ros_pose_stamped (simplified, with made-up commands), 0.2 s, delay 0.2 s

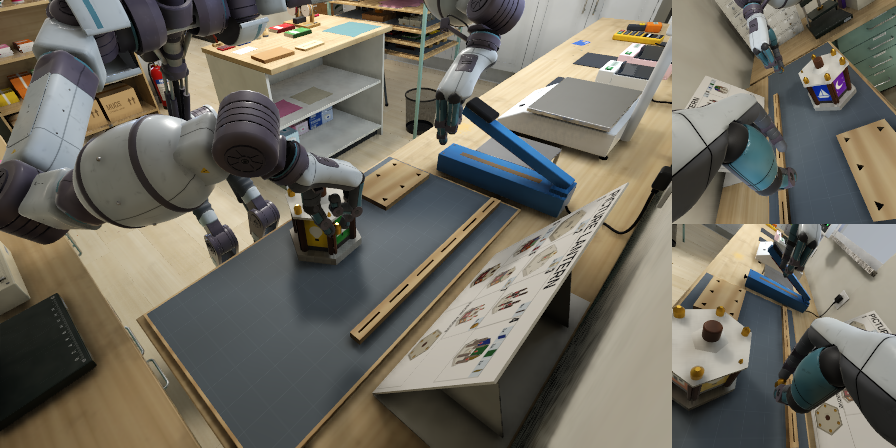R 791 -112 179, 1 2 -100, 32 95 2, 1, tips 21 43 153, 24 74 155, 9 55 79. L 787 247 214, 0 0 -100, -21 98 0, 15, tips 22 -33 153, 23 -83 154, 9 -54 93. Base. Camera 1161 -437 610, -57 49 -66, 70 71 -7
right_pose: {position: {x: 0.7906, y: -0.1118, z: 0.1787}, orientation: {x: 0.164, y: 0.986, z: 0.009, w: 0.004}}
right_gripper: {position: 0.0010}
right_thumb: {thumb_x: 0.0211, thumb_y: 0.0434, thumb_z: 0.1527}
right_index: {index_x: 0.0241, index_y: 0.0740, index_z: 0.1551}
right_middle: {middle_x: 0.0088, middle_y: 0.0554, middle_z: 0.0792}
left_pose: {position: {x: 0.7866, y: 0.2467, z: 0.2138}, orientation: {x: 0.108, y: -0.994, z: -0.002, w: 0.001}}
left_gripper: {position: 0.0154}
left_thumb: {thumb_x: 0.0216, thumb_y: -0.0327, thumb_z: 0.1532}
left_index: {index_x: 0.0229, index_y: -0.0832, index_z: 0.1544}
left_middle: {middle_x: 0.0089, middle_y: -0.0538, middle_z: 0.0931}
base: {forward: 0.0000, left: 0.0000, turn_left: 0.000}

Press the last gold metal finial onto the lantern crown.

right_pose: {position: {x: 0.7353, y: -0.0798, z: 0.1817}, orientation: {x: 0.184, y: 0.983, z: 0.011, w: 0.000}}
right_gripper: {position: 0.0003}
right_thumb: {thumb_x: 0.0236, thumb_y: 0.0552, thumb_z: 0.1490}
right_index: {index_x: 0.0250, index_y: 0.0624, index_z: 0.1515}
right_middle: {middle_x: 0.0088, middle_y: 0.0554, middle_z: 0.0791}
left_pose: {position: {x: 0.7866, y: 0.2466, z: 0.2139}, orientation: {x: 0.108, y: -0.994, z: -0.002, w: 0.001}}
left_gripper: {position: 0.0149}
left_thumb: {thumb_x: 0.0219, thumb_y: -0.0322, thumb_z: 0.1529}
left_index: {index_x: 0.0228, index_y: -0.0838, index_z: 0.1544}
left_middle: {middle_x: 0.0089, middle_y: -0.0539, middle_z: 0.0932}
base: {forward: -0.0001, left: -0.0001, turn_left: 0.000}
